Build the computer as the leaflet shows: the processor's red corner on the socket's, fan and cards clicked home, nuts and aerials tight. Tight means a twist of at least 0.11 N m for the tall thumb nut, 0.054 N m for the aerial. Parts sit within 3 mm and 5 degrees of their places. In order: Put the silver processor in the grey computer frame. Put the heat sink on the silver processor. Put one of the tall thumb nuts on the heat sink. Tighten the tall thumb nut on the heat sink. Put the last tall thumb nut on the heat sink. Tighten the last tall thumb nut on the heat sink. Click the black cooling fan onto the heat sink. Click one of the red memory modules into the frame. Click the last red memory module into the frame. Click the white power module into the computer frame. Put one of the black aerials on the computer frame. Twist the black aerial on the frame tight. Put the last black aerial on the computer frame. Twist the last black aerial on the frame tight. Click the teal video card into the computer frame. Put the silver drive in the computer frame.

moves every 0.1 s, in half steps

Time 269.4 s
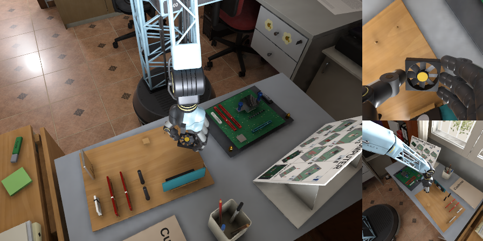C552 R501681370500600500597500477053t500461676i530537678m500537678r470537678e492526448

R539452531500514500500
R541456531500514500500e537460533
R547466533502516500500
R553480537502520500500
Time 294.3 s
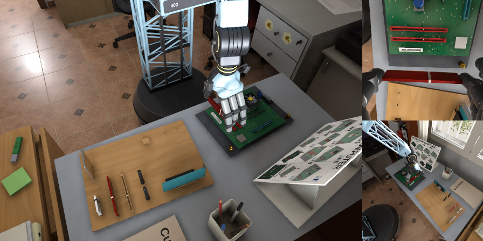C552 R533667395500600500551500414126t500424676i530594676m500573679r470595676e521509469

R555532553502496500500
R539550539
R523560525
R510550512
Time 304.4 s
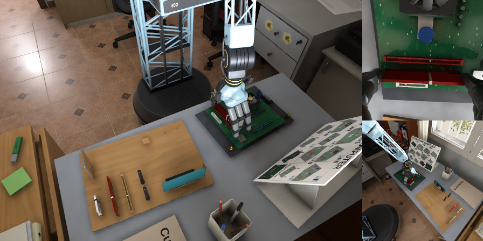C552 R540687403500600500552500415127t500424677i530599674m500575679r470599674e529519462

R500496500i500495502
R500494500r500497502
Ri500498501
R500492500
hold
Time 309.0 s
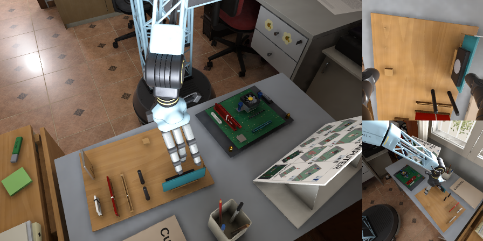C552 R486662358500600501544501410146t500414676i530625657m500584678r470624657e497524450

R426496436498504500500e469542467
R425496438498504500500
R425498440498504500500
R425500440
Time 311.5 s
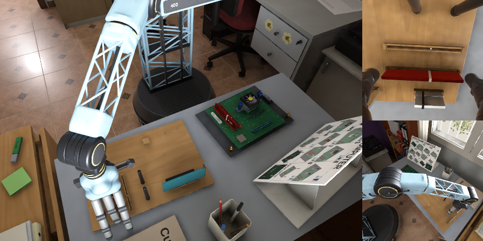C552 R439689323500600500538500407146t500415676i530625657m500584678r470624657e468580427

Rt500505500m500496500
Rt500508500m500492500
Rt500510500m500490500
Rt500505500m500498500
Rt500504502i500498502m500490502r500498502
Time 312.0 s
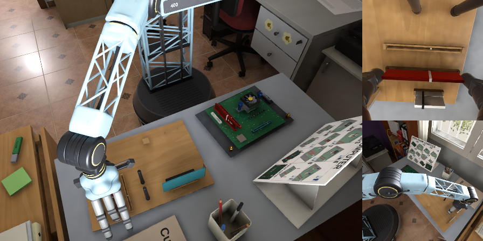C552 R439689323500600500538500407130t500423676i530625657m500576678r470624657e468580427

Rt500514503i500493506m500473503r500494505
Rt500525503i500493506m500457501r500493506
Rt500526503i500492506r500492506
Rt500528502i500492506m500457499r500492506
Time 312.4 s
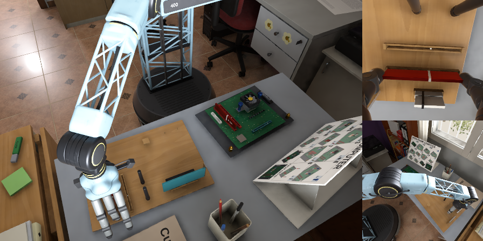C552 R439689323500600500538500407126t500424677i530617663m500573679r470618663e468580427

Ri500492506r500492506
Ri500492505r500492505
Ri500492505r500492505
Ri500492505r500492505
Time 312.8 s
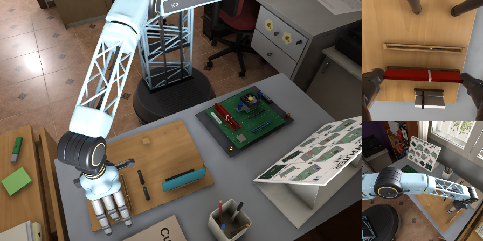C552 R439689323500600501538501407126t500424677i530607670m500574679r470607670e468580427

Ri500492505m500456499r500492505
Ri500492504r500492504
hold
Rr500495502
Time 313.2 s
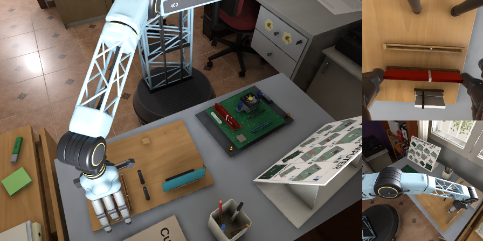C552 R439689323500600500538500407126t500424677i530597675m500574679r470597675e468580427

Ri500497501
hold
R500498500
R500494502
R500490502
R500486502
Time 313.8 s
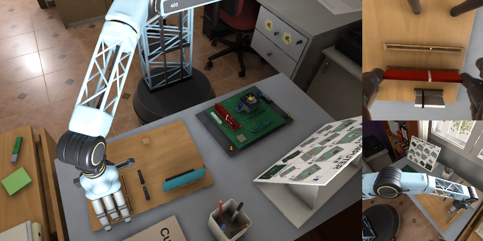C552 R440689323500600500538500407126t500424677i530595676m500573679r470596676e468579427

R500482502
R500476500
R502470500
R500464500
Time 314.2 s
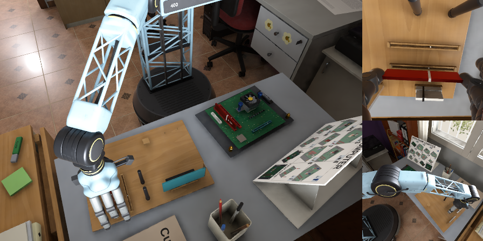C552 R440684323500600500538500407126t500424677i530595676m500573679r470596676e468576428

R500442498
R500420498
R506408502
R514416512
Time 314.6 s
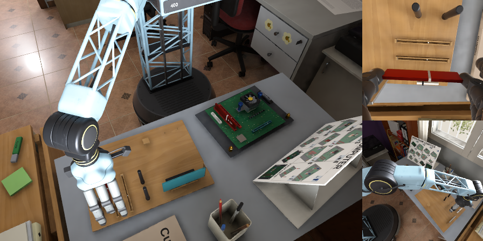C552 R440670323500600500538500407126t500424677i530595676m500573679r470596676e469567430

R535438525
R555464541500498500500
R575484552500496500500e557412529
R581494560502496500500
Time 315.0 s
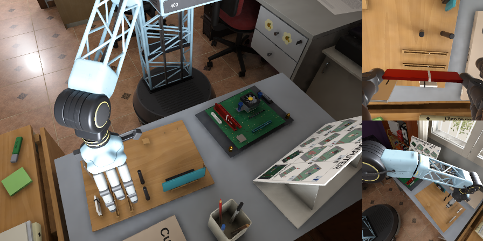C552 R450661330500600499539499408126t500424677i530595676m500573679r470596676e477550435

R585498562502496500500
R585498562502496500500
R584498564502496500500
R582498564502496500500
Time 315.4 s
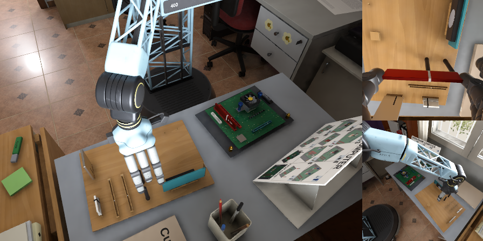C552 R467661342500600500541500409126t500424677i530595676m500573679r470596676e487535442

R581498562502496500500
R581498560500496500500
R581500558500496500500
R581500560502496500500
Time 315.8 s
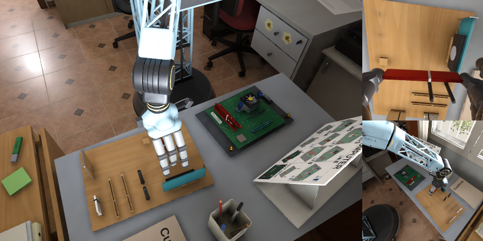C552 R484661355500600499544499410126t500424677i530595676m500573679r470596676e496525449

R581498560502496500500
R581498562502496500500e547464535
R579500562502496500500
R580506564502496500500
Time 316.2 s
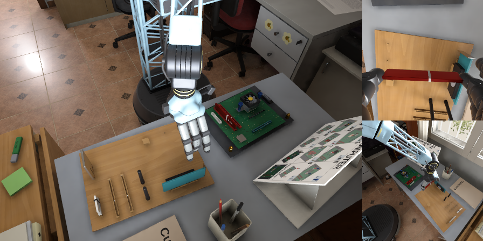C552 R500661367500600500546500411126t500424677i530595676m500573679r470596676e506518456

R578508564
R576508566500496498500
R576508568
R576510570502496500500
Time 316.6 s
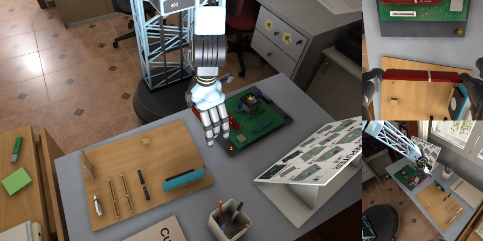C552 R516663381500600500548499413126t500424677i530595676m500573679r470596676e513512463

R578510568
R578510568500496500500
R574510568
R572510568502496500500
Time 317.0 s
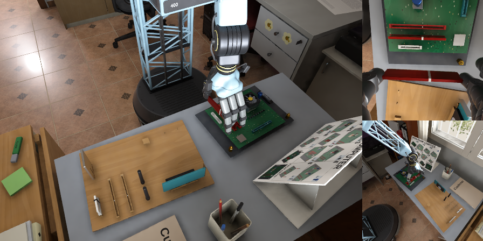C552 R532665394500600499550499414126t500424677i530595676m500573679r470596676e521508470

R567520562502496500500e545496525
R561530553
R543550539
R523564521
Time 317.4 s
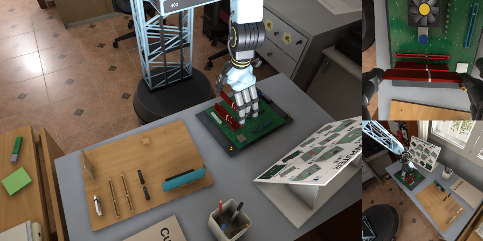C552 R544671405500600500552500415126t500424677i530595676m500573679r470596676e529509473

R506560508
R502540502
R500526500
R500522498
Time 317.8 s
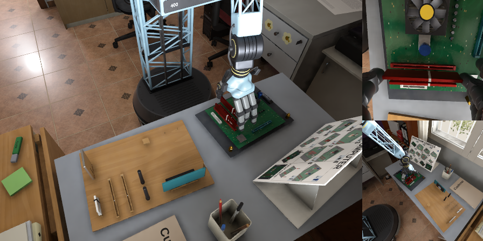C552 R545681406500600500552500415126t500424677i530595676m500573679r470596676e531515468

R498518498
R498510500
hold
R500502500
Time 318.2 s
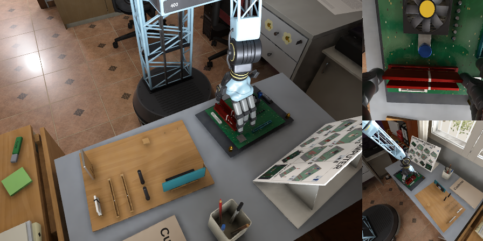C552 R545684406500600500552500414126t500424677i530595676m500573679r470596676e531516466

hold
hold
R502502500
R502506500500498500500
R502508500
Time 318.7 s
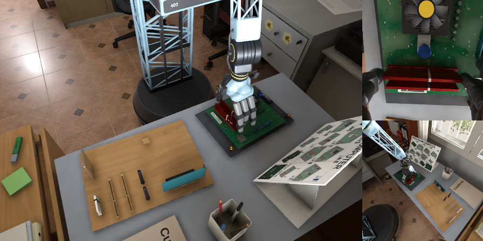C552 R545684406500600500552500415126t500424677i530595676m500573679r470596676e532517466

R500508500
R500510500
R500512500
hold
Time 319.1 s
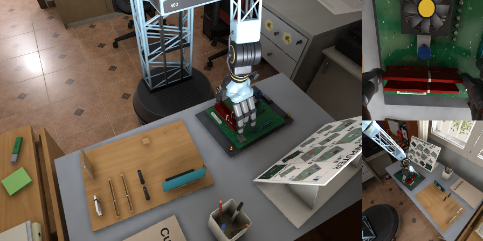C552 R545685406500600500552500415126t500424677i530595676m500573679r470596676e532518465

hold
R500510502
R500514502
R500518502
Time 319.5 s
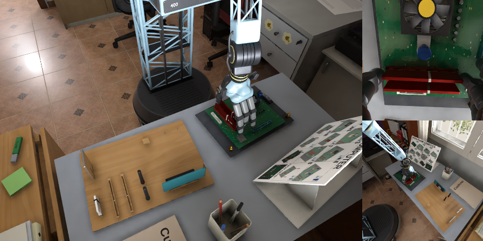C552 R545686406500600500552500415126t500424677i530595676m500573679r470596676e532518465

R500520502
R500520502
R502520502
R500520502
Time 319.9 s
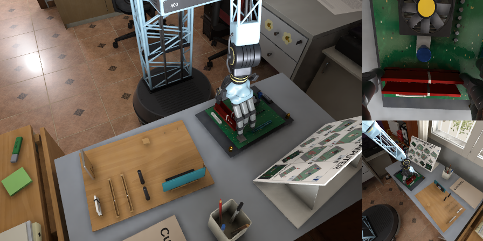C552 R545687406500600500552500415125t500424677i530595676m500572679r470596676e532519464

R500522502
hold
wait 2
R500510502
R500506502
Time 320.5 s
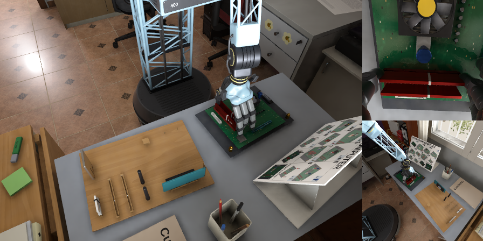C552 R545688406500600500553500415126t500423676i530595676m500573679r470596676e532519463

R500504502
R500502502
R500502502
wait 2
R500502502t500522502i500499500m500466501r500498501
R500500502t500517502m500473502
R500498502t500514502m500478502
R500496502t500512502m500481502
R500494502t500510502m500483502
R500492502t500509502i500501500m500485502
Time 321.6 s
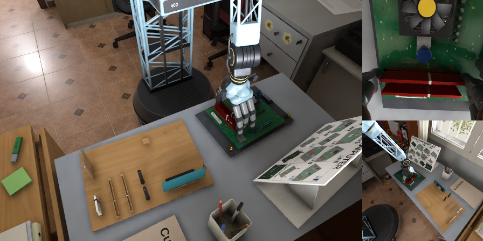C552 R545688406500600500553500415127t500423676i530594676m500574679r470594677e532519464

R500490502t500508501m500486502
Rt500507501m500487502
R500490500m500487502
Rt500506501m500488502r500501500
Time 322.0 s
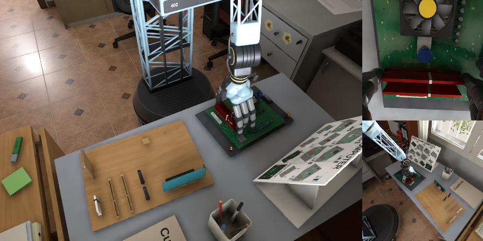C552 R545687406500600500553500415128t500424677i530595676m500575679r470594677e532519464

R500492500
Rt500506501
Rt500504501m500491501
Rt500501500m500497500
Rt500499500m500501500
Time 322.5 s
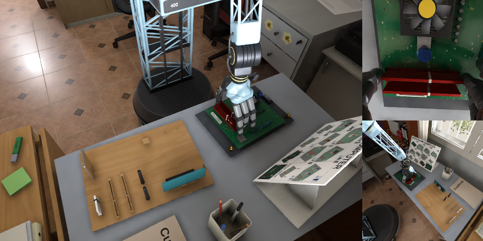C552 R545687406500600500553500415129t500423676i530595676m500575679r470595677e532518464

hold
Rm500501500
Rt500499500
Rt500497501m500503501
Rt500496501
Rt500497500i500509496m500505500r500508496
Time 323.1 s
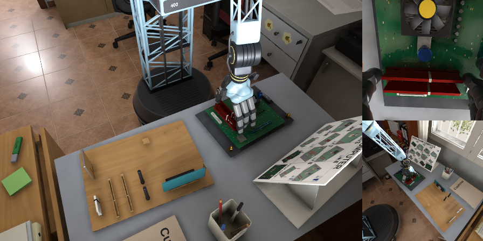C552 R545686406500600500553500415138t500418677i530595676m500580679r470595676e532518465

Rt500497499i500517491r500517491
Rt500497499i500517490m500503499r500521487
Ri500516489r500518487
R498496500i500514490r500512490
